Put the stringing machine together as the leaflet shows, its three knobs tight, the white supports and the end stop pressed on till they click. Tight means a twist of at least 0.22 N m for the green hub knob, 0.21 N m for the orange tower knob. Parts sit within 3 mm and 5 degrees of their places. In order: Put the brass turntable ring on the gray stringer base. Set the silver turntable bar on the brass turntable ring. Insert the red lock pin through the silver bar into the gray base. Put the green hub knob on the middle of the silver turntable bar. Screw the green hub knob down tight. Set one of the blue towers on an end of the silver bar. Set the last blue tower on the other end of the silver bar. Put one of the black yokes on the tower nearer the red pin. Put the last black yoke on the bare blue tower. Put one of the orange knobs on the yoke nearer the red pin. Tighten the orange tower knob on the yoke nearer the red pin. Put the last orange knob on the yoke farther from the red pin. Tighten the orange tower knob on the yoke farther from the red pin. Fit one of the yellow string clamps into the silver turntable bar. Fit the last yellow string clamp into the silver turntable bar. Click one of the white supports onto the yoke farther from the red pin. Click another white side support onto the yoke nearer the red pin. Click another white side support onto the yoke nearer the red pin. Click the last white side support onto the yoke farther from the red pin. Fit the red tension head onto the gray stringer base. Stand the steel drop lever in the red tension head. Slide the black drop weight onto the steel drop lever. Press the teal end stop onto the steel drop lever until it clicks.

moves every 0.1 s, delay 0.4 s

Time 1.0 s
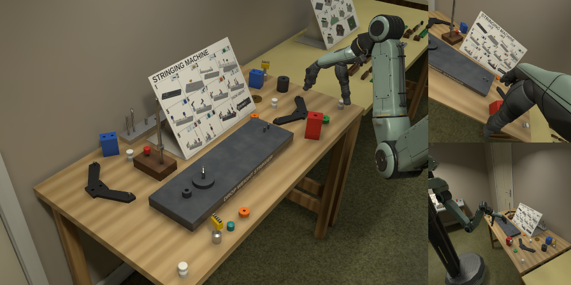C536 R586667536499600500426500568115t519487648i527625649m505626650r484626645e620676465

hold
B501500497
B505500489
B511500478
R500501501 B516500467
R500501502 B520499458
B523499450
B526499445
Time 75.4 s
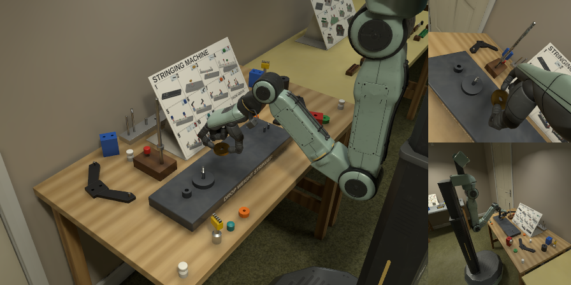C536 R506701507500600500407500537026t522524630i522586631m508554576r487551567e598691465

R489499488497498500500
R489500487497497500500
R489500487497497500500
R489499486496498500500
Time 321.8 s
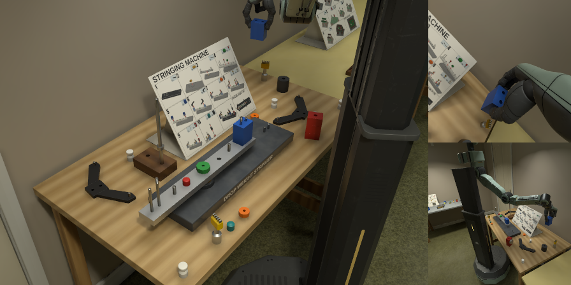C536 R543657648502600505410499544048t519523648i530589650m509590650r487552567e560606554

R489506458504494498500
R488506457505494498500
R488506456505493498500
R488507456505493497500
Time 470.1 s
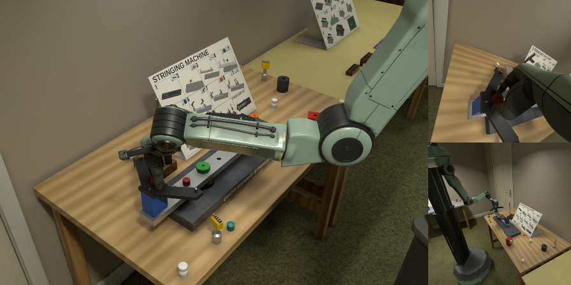C536 R464683455500600500469500595014t519533649i522578650m508554583r487551575e563626421

Rt482507500i517493500
Rt485510500i515491500
Rt493510500i506491500
Rt503510500i498491499
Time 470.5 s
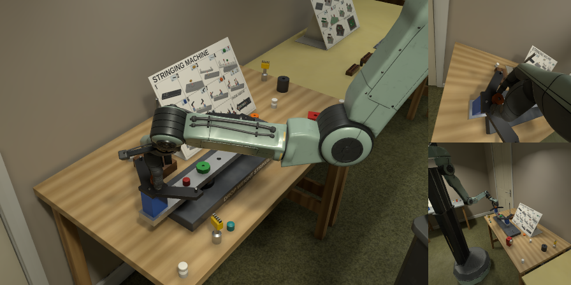C536 R463683455500600500469500595019t517530648i524582650m508554583r487551575e563626421

Rt508510499i494490498
Rt509506499i494493498
Rt509505499i495495498
Rt510505500i495495498
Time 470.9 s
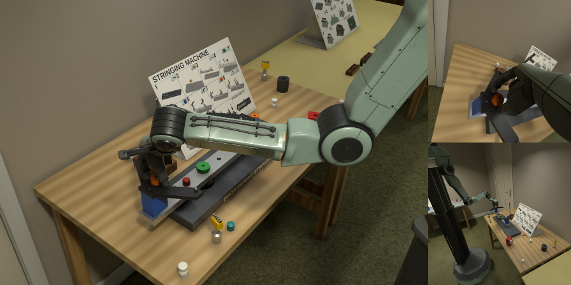C536 R463683455500600500469500595005t500539648i541573650m508554583r487551575e563626421

Rt511505499i494496497
Rt512505499i493496498
Rt514505498i492496497
Rt514506498i492494497
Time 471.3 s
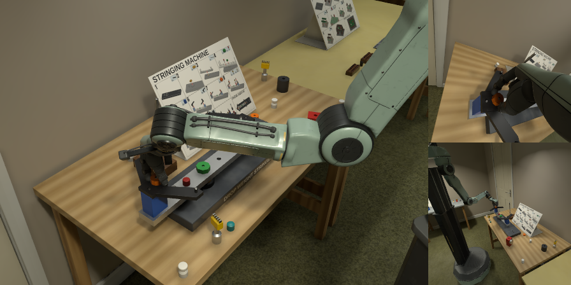C536 R464683455500600500469500595002t503540648i537570650m508554583r487551575e563626421

Rt513507498i492493498
Rt512509498i494492498
Rt508500500i496500500
Rt506498500i498502500
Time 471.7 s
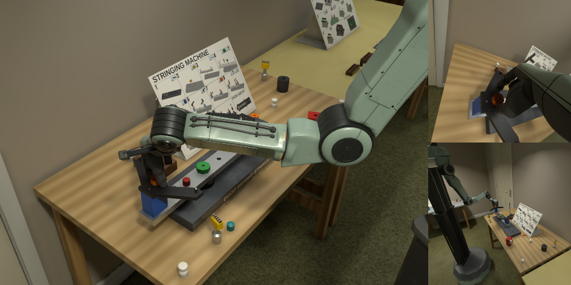C536 R463683455500600500469500595009t509536648i531575650m508554583r487551575e563626421

Rt504496499i499504499
Rt498498499i502503499
Rt489500500i509500500
Rt483505500i516495500
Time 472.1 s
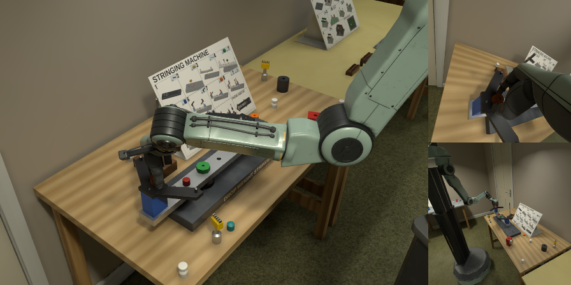C536 R463683455500600500469500595014t518533649i521578650m508554583r487551575e563626421

Rt483509500i517491500
Rt490510500i510491500
Rt499510500i501491499
Rt506510499i495491498
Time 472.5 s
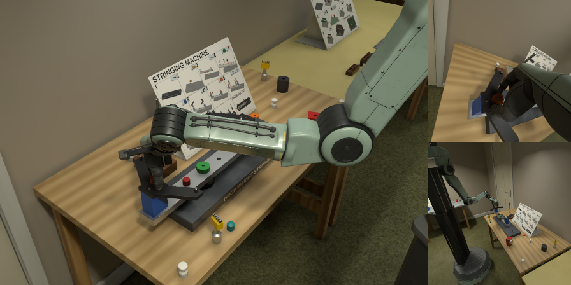C536 R464683455500600500469500595018t517530648i525582650m508554583r487551575e563626421

Rt508509499i493491498
Rt509506500i495494499
Rt509505500i495495498
Rt510504499i494496497
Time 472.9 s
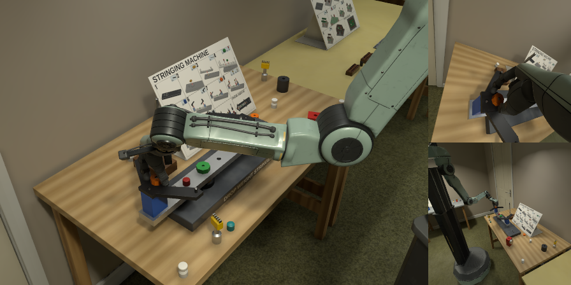C536 R464683455500600500469500595003t501540648i540571650m508554583r487551575e563626421

Rt512504499i493496498
R500500500t514504499i492496498
Rt516505499i492496498
Rt516506498i492495497
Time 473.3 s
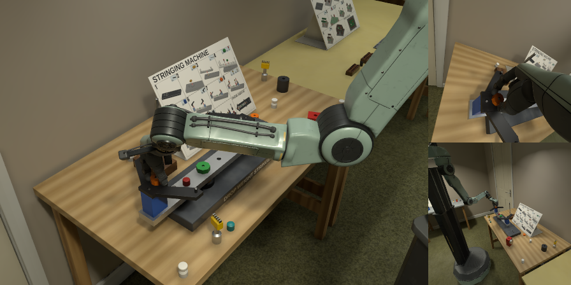C536 R463683455500600500469500595003t503540648i536571650m508554583r487551575e563626421

Rt515507498i493493497
Rt513509498
Rt509499500i497501500
Rt508496500i498504500
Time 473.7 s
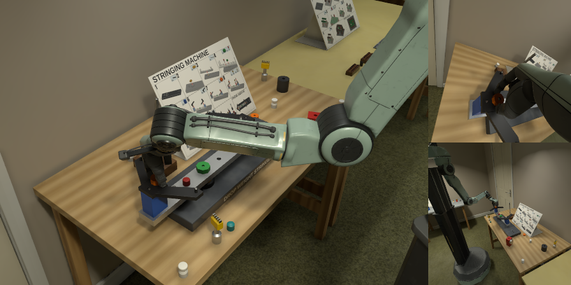C536 R463683455499600500469500595010t509536648i528576650m508554583r487551575e563626421

Rt505497500i500504500
R501500500500501500500t494499500i506501500
Rt486503500i514497500
Rt482508500i517492500
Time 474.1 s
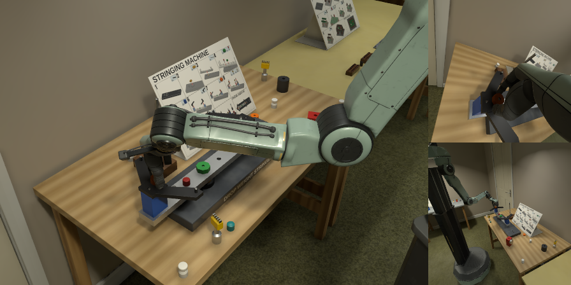C536 R463683455500600500469500595015t518532648i521579650m508554583r487551575e563626421

Rt487510500i513490500
Rt495510500i504491499
Rt504509499i497491498
Rt508510499i494491498
